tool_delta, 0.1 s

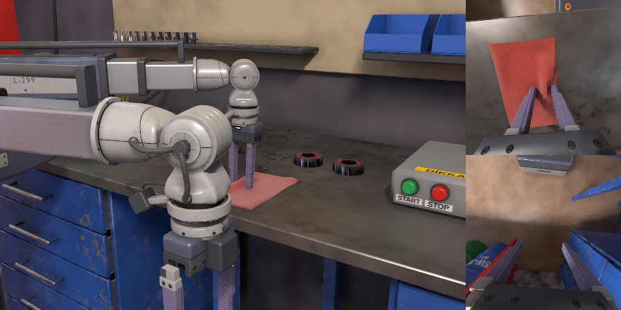R -39 364 472, 0 100 0, 58 0 81, 80. L 16 364 988, -3 100 1, -81 -3 58, 32. Camera 1279, 0 29 96, 100 1 0

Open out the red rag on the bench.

R500500500 L500498500500500500500
